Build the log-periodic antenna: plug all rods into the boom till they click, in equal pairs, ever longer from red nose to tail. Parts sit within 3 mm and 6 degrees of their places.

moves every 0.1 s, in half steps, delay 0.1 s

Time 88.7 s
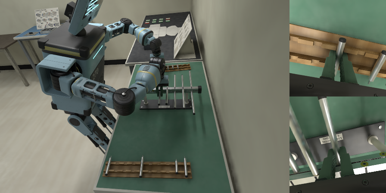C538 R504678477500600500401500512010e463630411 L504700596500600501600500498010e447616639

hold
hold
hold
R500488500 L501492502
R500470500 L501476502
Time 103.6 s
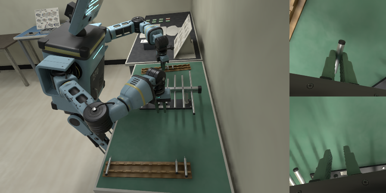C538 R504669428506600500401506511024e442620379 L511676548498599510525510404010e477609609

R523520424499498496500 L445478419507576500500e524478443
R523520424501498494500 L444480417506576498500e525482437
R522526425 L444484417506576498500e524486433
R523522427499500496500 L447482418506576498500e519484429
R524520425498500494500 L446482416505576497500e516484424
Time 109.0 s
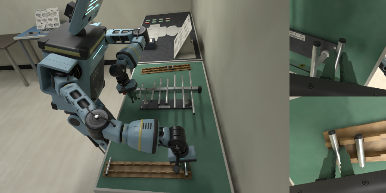C538 R524700366517599499402517508010e440630381 L464678474526596502404526512010e482606540

L501500509
L502500511
L503500512
L503500515
L501500516
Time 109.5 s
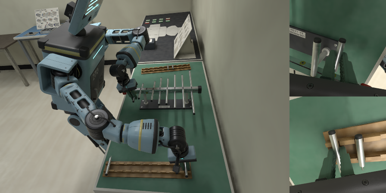C538 R524700366517599498402517508010e440630381 L464678476526596504404526512010e483606541

L501500516
L502500513
L501500509
hold
hold
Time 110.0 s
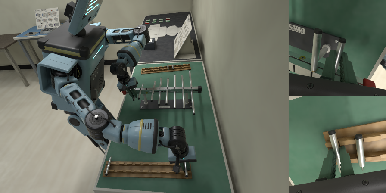C538 R524700366517599499402517508010e440630381 L464678479526596503404526512010e484605544

L500502500
L499502496
hold
hold
hold
L499502496500500500515
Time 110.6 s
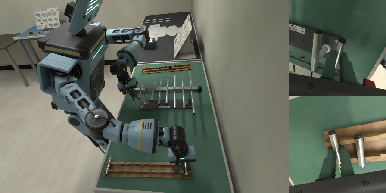C538 R524700367517599498402517508010e440630381 L464678479526596504404526512010e484605544

L499502496500500500514
hold
hold
R497490499 L497488499
R493470500 L492468498
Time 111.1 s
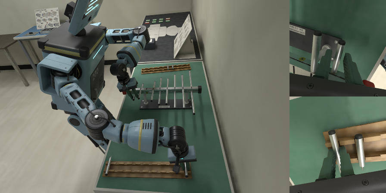C538 R524699366517599499402517508010e440630381 L464678479526596504404526512024e483606543

R487448516500496500500e478472474 L488440503500496500500
R478434546501488502500 L486414512500492500500
R470436573500472507500 L499416537499478503500e502448535
R467446590498454511500 L522442572501458504500
R469458596497442514500 L540474591499442506500
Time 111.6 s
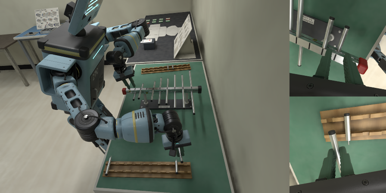C538 R518684378514599500401514492010e434624375 L463659484525597507403525500024e483596547

R470468595497434517500 L545498591496432505500
R471470592496430515500 L542512587496428505500
R469472589493430514500 L541520586496428505500
R469472589490432514500e528484517 L543524582496428505500
R471474590489432512500e532482522 L543528582495428503500e493516589
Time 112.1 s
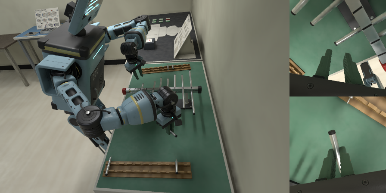C538 R510676404500600499424500435010e437621376 L475661509512598516423519439024e486597572

R474476590488430511500 L542530580495430503500e486516589
R476476589488430508500 L543528577494430502500e482518587
R475480587487432506500 L543532577494428502500e477524583
R475480587485434503500 L544532576493428500500e472524580
R477476588484432501500 L546530575493430497500
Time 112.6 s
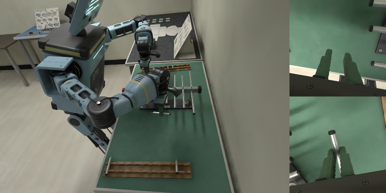C538 R503669428498599485481485403010e447617383 L486669531499599514480514403024e482603597

R477484588484432501500 L544534576494430499500
R480482588484434498500e541464547 L546532575494430499500
R481482590485432496500e539456551 L546532575495428496500
R482482592487432495500e537470555 L547532577497428495500
R482484594488434493500e535466559 L547530577497430495500
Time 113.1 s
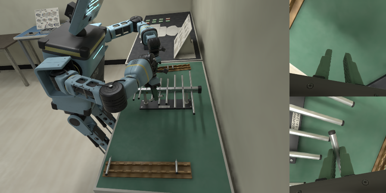C538 R497663454514595473543470415010e458610396 L499678552494600506547508412024e472609616

R482488594489434491500e532458561 L546532575497430495500
R484488593489432488500e526464560 L547526577496428493500
R484490598492432488500 L548528578496428493500
R482492602494434487500 L551526582498430494500
R481494604495440489500 L553524585501436494500e481504518
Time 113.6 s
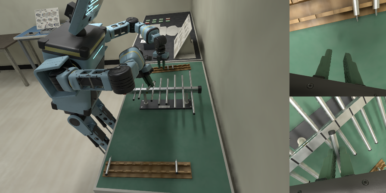C538 R492660481539590481581456461010e466601413 L512686573497600500593503462024e463613627

R480500610496452491500 L555520591501446494500e485502513
R483504596500468493500 L549514583499464496500e490504510
R487508567501484497500 L534508561499484498500e495504503
R493508536 L518504534502494499500e498502501
L510498510
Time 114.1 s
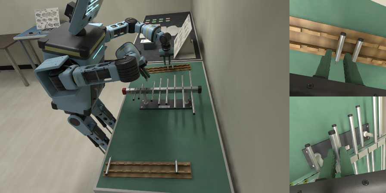C538 R488660505549587493586450490010e471600432 L524691594500600499600500498024e459614630

R498504501
R500500500502500499500
R500500500
hold
R502508499 L498508501
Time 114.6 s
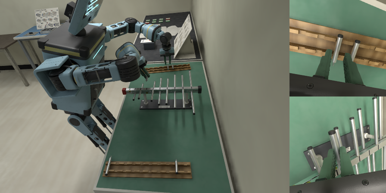C538 R488661506550587494586450489010e471601433 L524691595500600500600500498024e459614630

R503524501 L498522501
R501538502 L498532501
R501544502 L500534500
R500540500 L500530500
R499528498 L500524500
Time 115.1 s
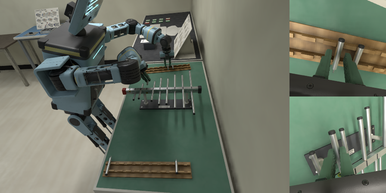C538 R488670506550587494586450489010e471605434 L524698595500600500600500498024e460617630

R498518494 L500514500500500500476
R499508491 L500506500
R498502489
R498502487 L500500500
R500500486
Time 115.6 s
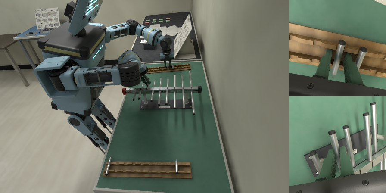C538 R488673504550587494586450489010e471607433 L524700595500600500600500498019e460618629

R499500484
R499502481
R500500483
R501500487
hold
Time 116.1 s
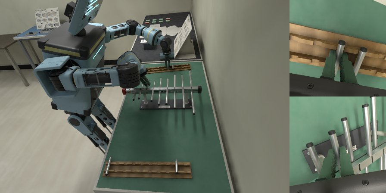C538 R487673500549587494586450489010e471607429 L524700595500600500600500498010e460618629

hold
R501500494
hold
R502500496
R503500501
R502500503
hold
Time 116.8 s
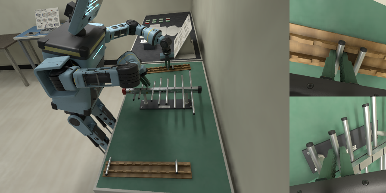C538 R487673500549587494586450490010e471607429 L524700595500600500600500498010e460618629

hold
R502500503500500500514
hold
hold
hold
R497496499 L500496500
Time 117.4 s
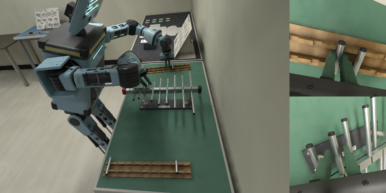C538 R487673501549587494586450490024e471607430 L524700595500600500600500498010e460618629

R488480501 L500484500
R476462497500502500500 L498468497
R461452471501512502500 L488454482
R450450437501524502500 L476450465
R449472411501544504500e486460454 L468454449499502503500e498478504
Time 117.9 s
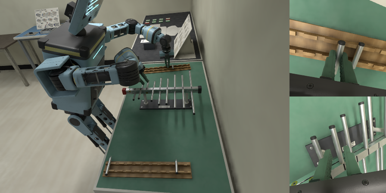C538 R482666498549587492586451486024e470603428 L523694593500600500600500498010e459616630

R452498397501562509500e484472451 L461462439e503480501
R456512397504570509500e480478446 L457468437499502503500
R459520400506574508500e478488440 L457472437499504503500
R460522402506576508500e474506433 L459470436499504503500
R461526403508574509500e465522420 L458472434501502504500
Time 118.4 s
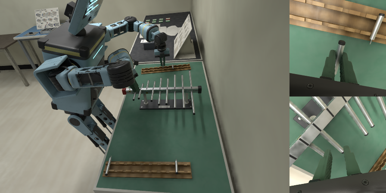C538 R470664472533590473568457440024e465596413 L513683577499600500600501496010e459611630

R463526407509574506500 L458472434499502503500
R462528408508574504500 L456476435499502503500
R463528409509572503500 L458476434499502503500
R465528413511572502500 L457476433499504503500
R465530413510572500500 L455478434499504503500e527484469
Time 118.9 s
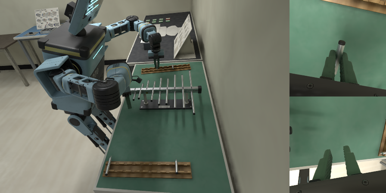C538 R459672446505594468513467406024e451603388 L501676559497600500600503494010e465609625

R468528413509572499500 L456480435499502503500
R469528415508572497500 L456480435501502504500
R470528416509572496500 L457480433
R469528415508572494500 L457480433499502503500
R470526414507572493500 L457482433499504503500
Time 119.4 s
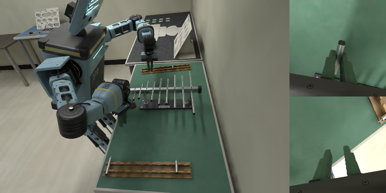C538 R450680422487597480448477418024e421610366 L489670541495600501599505491010e473606615

R473526414506572491500 L455484434499504503500
R473524414506572491500 L455484434499502503500e529486439
R472522413503572491500 L457486433499502503500e527484433
R473522410503570491500 L454488432499502503500
R473520403502562492500 L454490432499502503500
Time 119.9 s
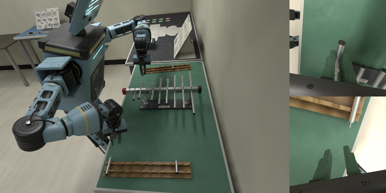C538 R442687397487599496405486471024e386612360 L477665522493600501599508489010e481603599

R469516400500548493500 L458492434
R475510420499528496500 L468494449
R482504449499510498500e467504508 L479498469
R491500477500502500500 L490500485
hold
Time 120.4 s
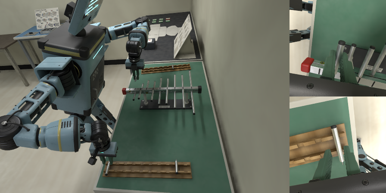C538 R434691374491600501401491508024e367612362 L467663507492600501599508488010e486602582

hold
L500500500500502500500
hold
hold
hold
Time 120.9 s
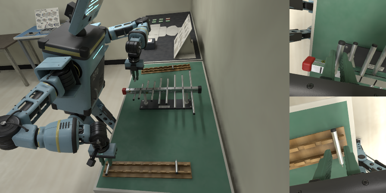C538 R434690373491600501401491508024e366612362 L467663507491600501599509487010e486602582

hold
L501502502
hold
L501500502
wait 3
R499514503 L500514500
R499528506 L500530500
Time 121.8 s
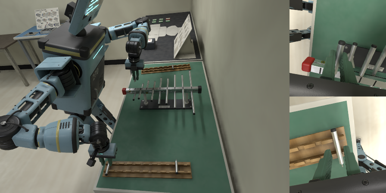C538 R434690374491600501401491508024e366612362 L467663507491600501599509487010e486603582

R499532506 L501538497
R499532503 L501536497
R498526501 L501532497e501512494
R498518501500500500476 L499522496
L500512493
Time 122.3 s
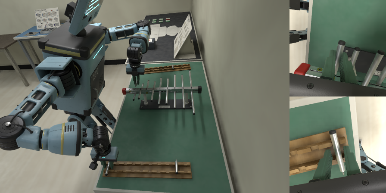C538 R434698375491600501401491508024e369612362 L467672506491600501599509487010e486607581

L499506491
L498502489
L498500487
L499498484
L499498484
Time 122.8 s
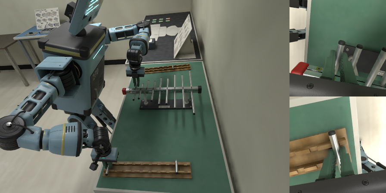C538 R434699375491600501401491508010e370612362 L466674504492600501599509487010e487608578

L499500484
L497500485
hold
R499502498
hold
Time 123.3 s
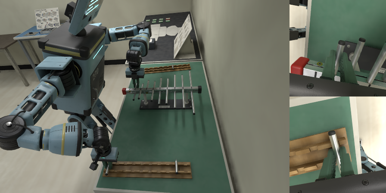C538 R434699375491600501401491508010e370612362 L466674501491600502599509488010e487609574

hold
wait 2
L500500500
L499500503
L501500504
hold
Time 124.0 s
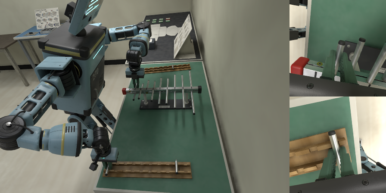C538 R433699374491600501401491508010e370612362 L466674501492600501599509488010e487609575

hold
L501500504500500500514
hold
hold
hold
R503490501 L502488499
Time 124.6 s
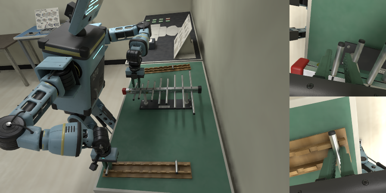C538 R433699374491600501401491508010e370612362 L466674501491600501599509488024e487609575

R503472501 L502470499
R509456513 L516458516
R521446539 L535456544
R533444560497502499500 L550470567499498498500e485478578
R537452572 L559490581
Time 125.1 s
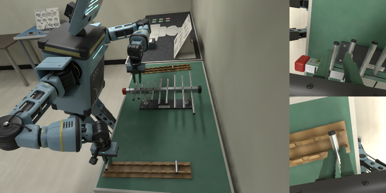C538 R436691378492600501401492508010e370612362 L470666506492600501599508488024e486604581

R540460577 L563506583499498498500
R540464577501500497500 L562514584501496497500
R540466577 L562516584
R539468580501502497500 L561518582501498497500e468506567
R541468581e589490503 L562522584501496497500e467506561
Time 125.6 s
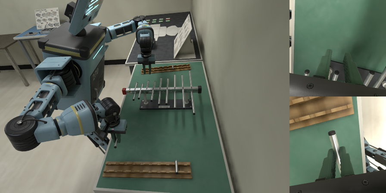C538 R447679399494600500401494509010e386611360 L487667528493600500599507490024e479606604

R542470580501500497500e593484509 L561522582501496497500e467508554
R542470580501500497500e595482515 L561524582501498497500
R542472580501502497500 L559526583502498496500
R542474580 L559526583502496496500
R542474580501500497500 L561524582499496496500
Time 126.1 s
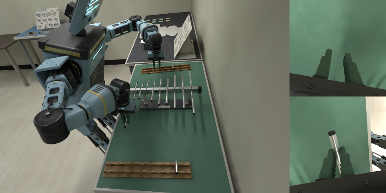C538 R459671422496600500401496510010e412608363 L503674552495600500600505493024e470608619

R543476582501500497500 L561528582499496496500
R542478583501502497500e590480550 L559528581e484506518
R542480583501502497500e584478556 L558530582501498497500e489506512
R543480582e580482561 L559530581501496497500e491510508
R544482583501500497500e574486566 L558534582501496497500e497514502
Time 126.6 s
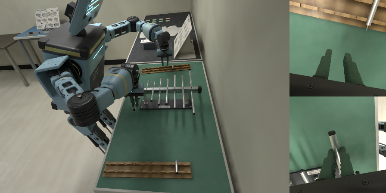C538 R471664445498600500401498512010e438603376 L520681574498600500600502496024e465611625

R544488583e569490569 L558536579501498497500e502516496
R537492572501500497500 L550530567501498497500e505514494
R526496552 L534524547e507512493
R515496529 L520512525
R505498511
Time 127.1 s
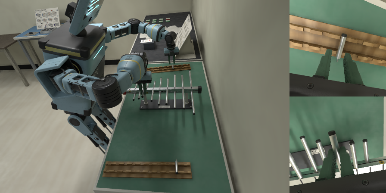C538 R481661465500600500401500512010e455600393 L533690594499600500600501498024e466615624

hold
hold
hold
R502526499 L500514500
R502552499 L500530500
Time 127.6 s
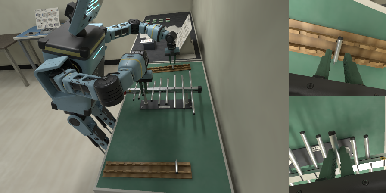C538 R482661467500600500401500512010e456600395 L534691595500600500600500498024e466616624

R500564500 L502536499
R501562502 L503534501
R501548504 L500528500
R502528506 L500520500502500499476
R500512507e504500507 L500508500
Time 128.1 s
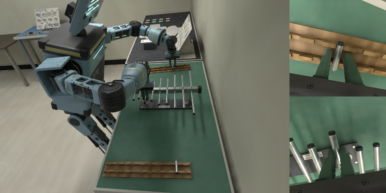C538 R482676467500600500401500512010e457609395 L534699595499600500600501498024e467619622

R501506509
R502500511
R501500512500502500500
R500500514
R501500516
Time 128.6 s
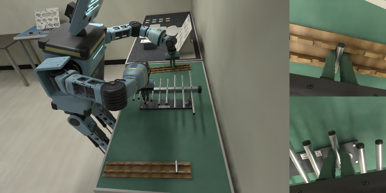C538 R483678470500600500401500512010e459609398 L534700595500600501600500498010e467620622

R503500519
R503500515
R503500508
hold
hold
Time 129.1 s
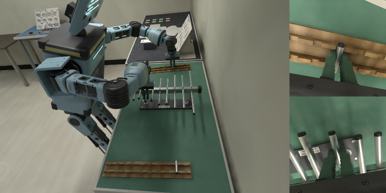C538 R483678473500600500401500512010e460609401 L534700595500600501600500498010e467620622

hold
hold
R502500499
R501500497
R501500494
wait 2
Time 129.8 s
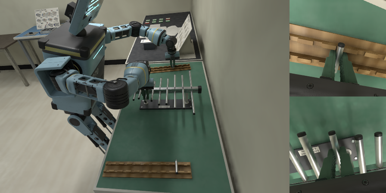C538 R483678473500600501401500512010e460610400 L534700595500600501600500498010e467620622

R502500496497500499515
R501500494497500499509
hold
hold
R498488501 L500490500
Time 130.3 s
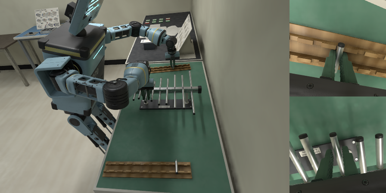C538 R483678472500600500401500512019e460610400 L534700595500600501600500498010e467620622

R498468501 L500470500
R503446493500500500505 L488452486
R505426479e486456483 L465444459
R510432454 L447448439498502501500e484470518
R520464423 L437456429e486474515
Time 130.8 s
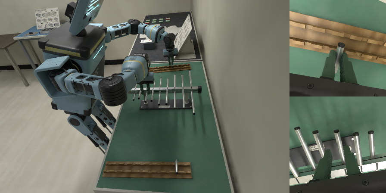C538 R484665469501600500401501512024e459603398 L529690589501600501600499498010e465616625

R528498406501498502500 L434464424498502501500e492482510
R530518402 L433468422501504502500
R529524403 L434468424
R530528405 L434468424498502501500
R528534406 L433472422498504501500
